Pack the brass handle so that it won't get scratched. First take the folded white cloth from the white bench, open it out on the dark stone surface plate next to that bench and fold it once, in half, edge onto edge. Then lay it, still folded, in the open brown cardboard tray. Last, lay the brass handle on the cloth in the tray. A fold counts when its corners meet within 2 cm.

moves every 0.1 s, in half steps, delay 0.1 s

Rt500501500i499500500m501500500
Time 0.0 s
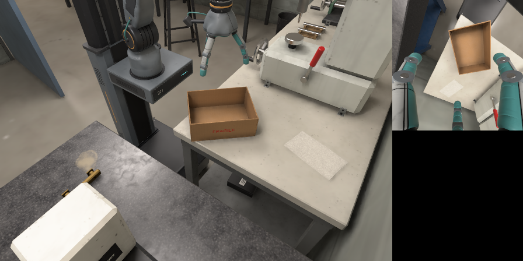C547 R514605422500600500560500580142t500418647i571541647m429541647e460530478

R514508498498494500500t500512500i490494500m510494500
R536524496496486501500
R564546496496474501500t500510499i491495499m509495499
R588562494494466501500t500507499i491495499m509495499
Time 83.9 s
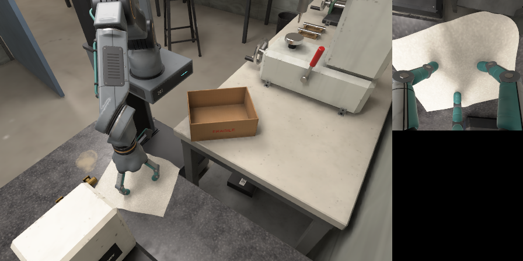C547 R450664355500600500552500415084t500450646i543525646m457525647e444564424

Rm500501500
hold
Rm500501500
R502500498500506500500
R505500491500512500500
R506502487500516500500
R508502487500520500500
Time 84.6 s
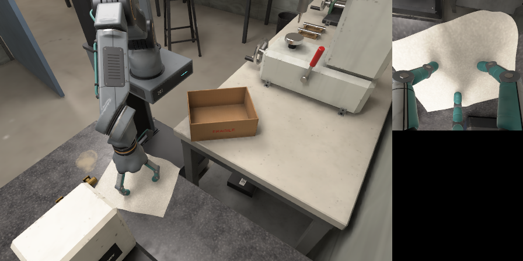C547 R450664354500600500549500413084t500450646i543525646m457525647e444565424

R508502485500520498500
R510502484500522500500
R510502484500522500500
R510502484500522500500m499501500
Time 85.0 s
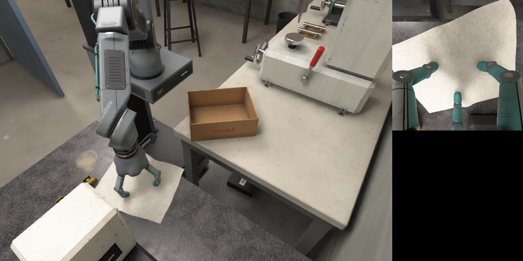C547 R451664351500600500538500408084t500450646i544525646m457525646e444567422

R508502485500522500500
R508502485500522500500
R508502485500522500500
R508502485500520500500
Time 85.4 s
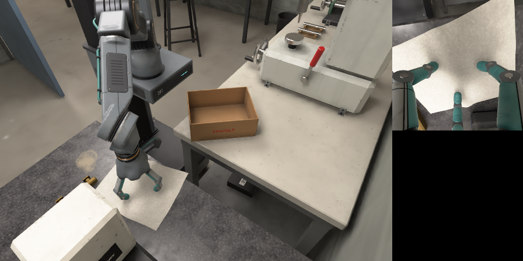C547 R453664349500600500526500404084t500450646i543525646m457525646e445569421

R508502487500520500500
R508502487500516500500m499501501
R507502491500512500500i500501501
R503502495
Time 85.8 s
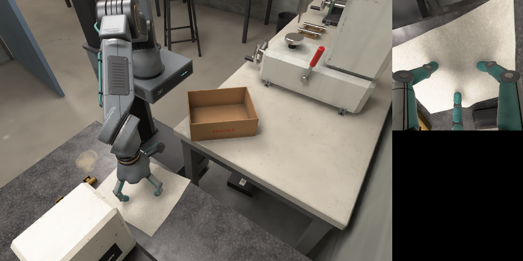C547 R454664346500600499516499401084t500450646i543525646m456525646e446572419

hold
hold
R500486502
R500474502i500502500
R500462502i500501500
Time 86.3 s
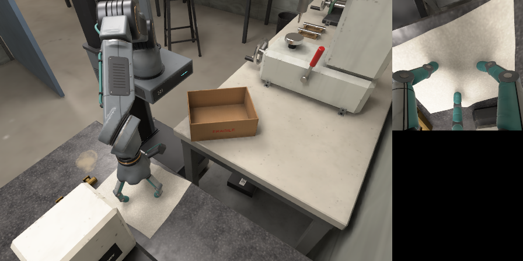C547 R454664346500600499514499401084t500450646i543525647m456525647e446572419

R500460502m501499499
R500470502i500499499
hold
hold
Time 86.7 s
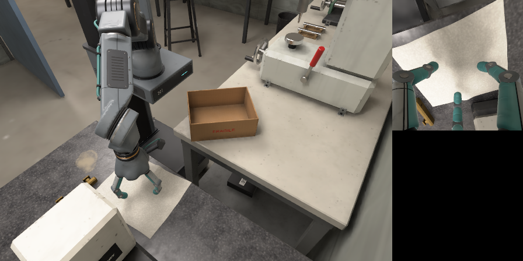C547 R454658346500600500514500401084t500450646i543526647m457525646e446570420

hold
hold
R500508500
R500520502
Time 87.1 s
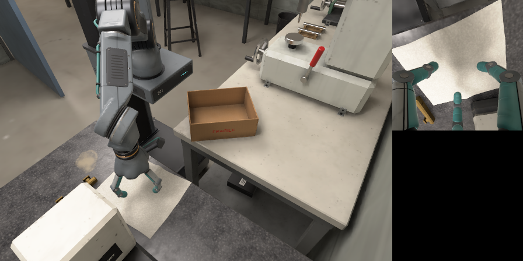C547 R454658346500600500514500401083t500450646i543525646m457525646e446570420

R500526502
R500526502
hold
hold
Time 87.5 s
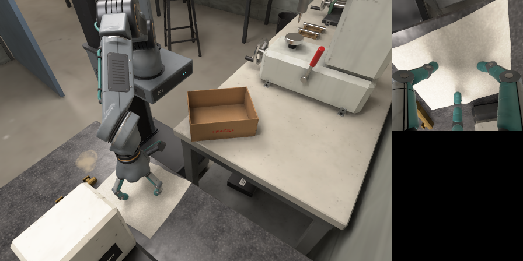C547 R454662346500600500514500401083t500450646i543525646m457525646e446571420

R500502502
hold
hold
hold
R500500500
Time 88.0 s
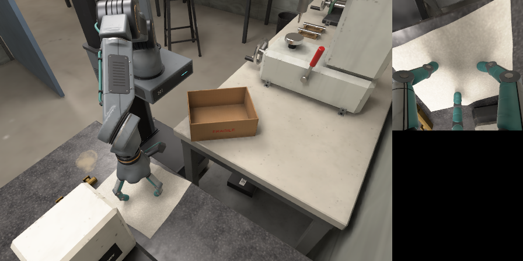C547 R454663346500600500514500401083t500450646i543525646m457525646e446572419

R500504500
R500506500
R500508502
R500508502
R500510502
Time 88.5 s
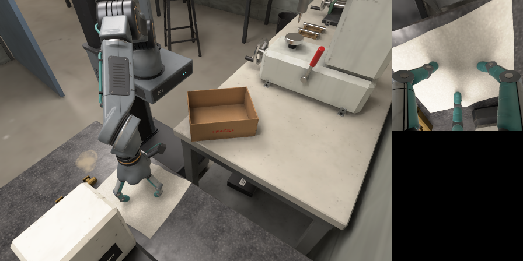C547 R454664346500600500514500401083t500450646i543525646m457525646e446572419

R500510502
R500498502i500500501
Rm500501501
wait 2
Ri501500500
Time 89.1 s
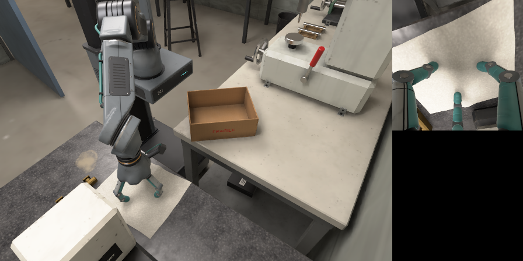C547 R454664346500600499514499401084t500450646i543525647m457525647e446572419

hold
R505500503500502500500m499500500
R516500512500506500500
R529500520500508500500
R540502524500510500500i501501500
R543502526500512500500
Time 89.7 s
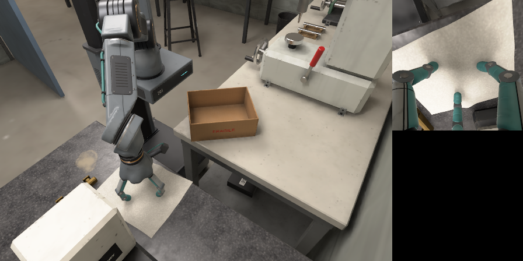C547 R456664347500600499512499401084t500450646i543525647m456525647e447571420

R543500526502512500500m501500500
R536500521502510500500
R523500515i502500500
Rm501499500
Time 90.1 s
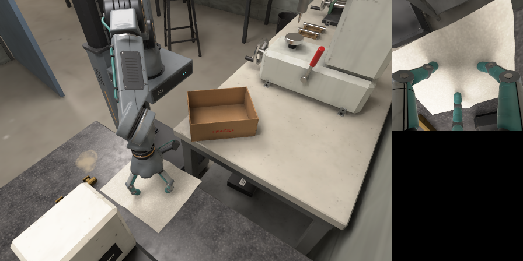C547 R463664351500600499505499400085t500450646i543526646m456526647e451569422

Rm502499500
hold
hold
R500478500t500505500i496497500m505497500
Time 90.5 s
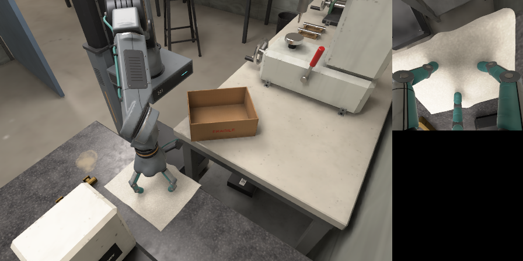C547 R464664352500600500504500400085t500450646i543526646m456526646e452568422

R500458502
R500438514496494503500t500505500i496497500m504497500
R500432528495488507500t500501500i499499500m501499500
R502440548492480511500t500506499i493496499m507496499
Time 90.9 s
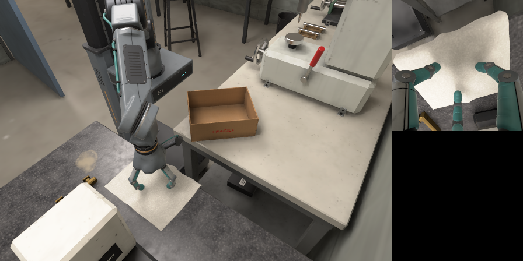C547 R464659352500600499505499400075t500455646i540523646m461523646e451566424

R501450561490472516500t500502500i497499500m502499500
R503460570491468518500t500505499i493496499m507496499
R504464574489466518500t500498501i501501501m498501501
R504466576489466518500t500498501
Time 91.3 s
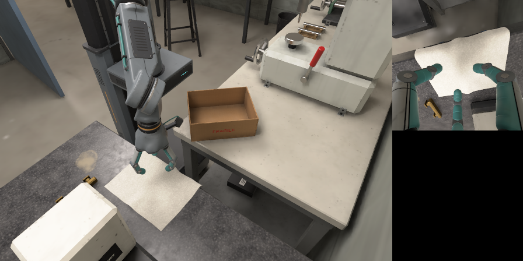C547 R465651361493600494519495402066t500459646i535521646m465520646e453554434

R504466576489466518500
R502466577489466518500
R501468573489466518500
R502472564490472516500
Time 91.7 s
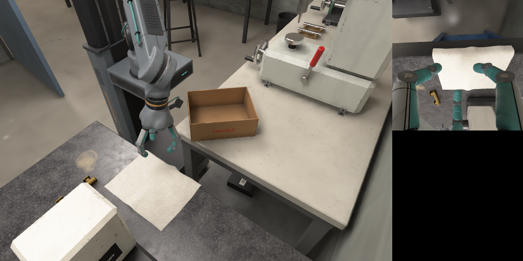C547 R465645373485598485538491408070t500457647i537521647m463521647e454544447

R502478550492478513500
R501486532495486509500
hold
hold
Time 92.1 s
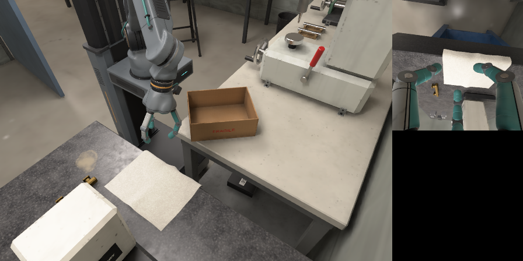C547 R465641381480595477551490415070t500457647i537522647m463522647e454538457

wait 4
R498500500
hold
hold
R499508504495496509500
R498518511491492518500
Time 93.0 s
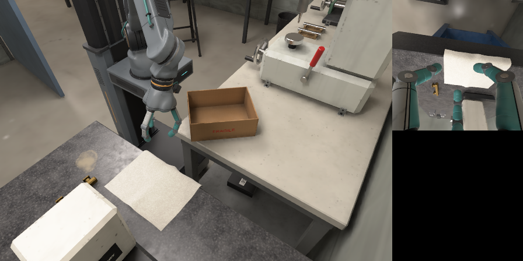C547 R465641382480595477552490415070t500457647i537522647m463522647e454537457

R497530517484488527500
R493536521481486533500
R494540525477484536500
R494542525478482538500
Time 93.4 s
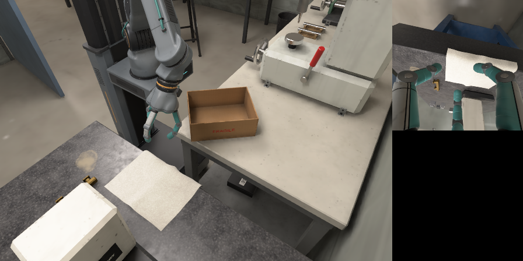C547 R464645384469590469558492419070t500457647i537522647m463522647e458538458

R494542525476482538500
R494542523476484538500
R495542521475484536500
R495542517475486536500
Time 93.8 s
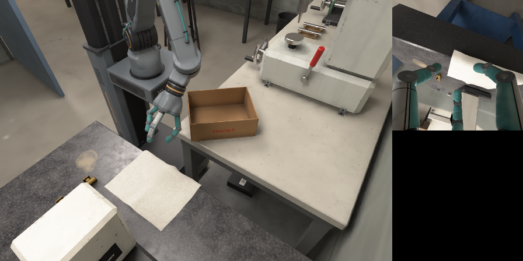C547 R462652388455577454567495426070t500457647i537522647m463522647e466541456

R496542513477488532500
R497542509476492530500
R497540505476494528500
R498540500476496526500
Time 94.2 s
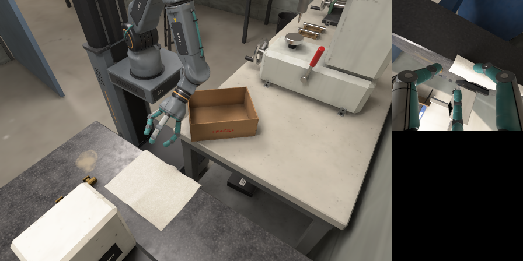C547 R461659390445560442572499431070t500457647i537522647m463522647e476549451

R496538499475498522500
R496538499477498522500
R493536495479500520500
R490532489480500517500
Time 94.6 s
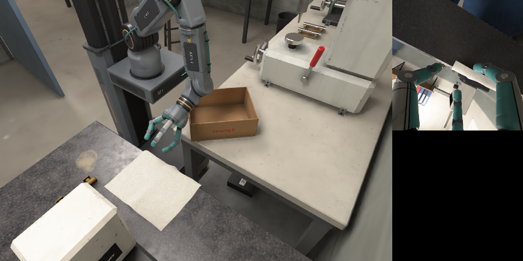C547 R460665389439544434573500432070t500457647i537522647m463522647e486561445

R483522482486500512500
R476512475491500509500
R471502472495500505500
R472498474
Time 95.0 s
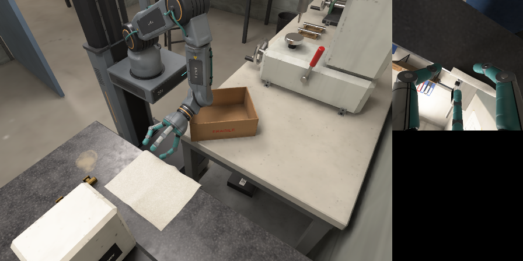C547 R458669387436533431573500432070t500457647i537522647m463522647e491571439

R481498481
hold
R495498497
hold
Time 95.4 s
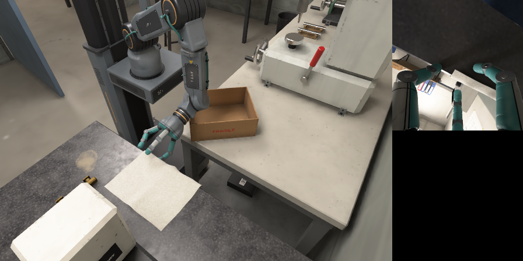C547 R455669383435531431573500432070t500457647i537522647m463522647e488571436

hold
Ri491495501m510494501
Rm508495502
Ri485491496m515491496
Ri485491495m515491495
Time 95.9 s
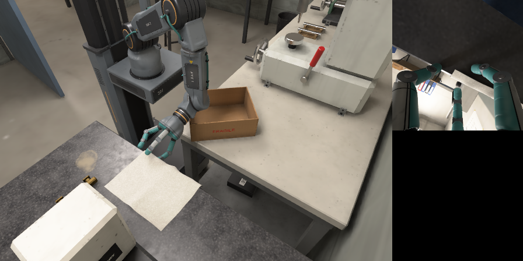C547 R454669383435531431573500431061t500457647i531518648m469518648e488571436

Ri485491495m515492495
Ri486492493m514492493
Ri487492492m514492492
Ri487492492m513492492
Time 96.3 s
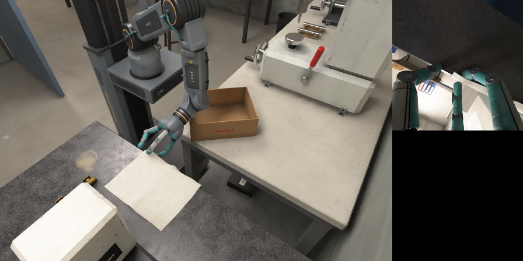C547 R454669383435531431573500431034t500457647i513508642m486508642e488571436

Ri488493491m513493491
Ri488494490m513494490
Ri487495490m513495490
Ri487496490m514496490
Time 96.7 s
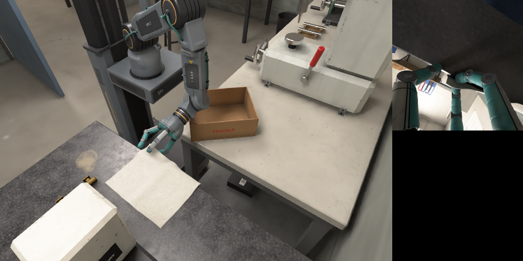C547 R454669383435531431573500431023t500457647i507500635m492500637e488571436

Ri486497490m514497490
Ri486498490
Ri486498490
Rt500501500i486498490m515498490
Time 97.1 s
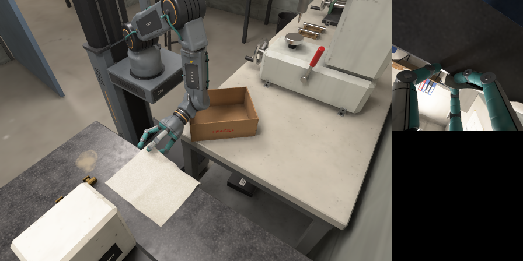C547 R454669384435531431573500431024t500456647i506498634m491498636e488571436

hold
Ri486498490
R498494498504496501500
R500486498509494505500
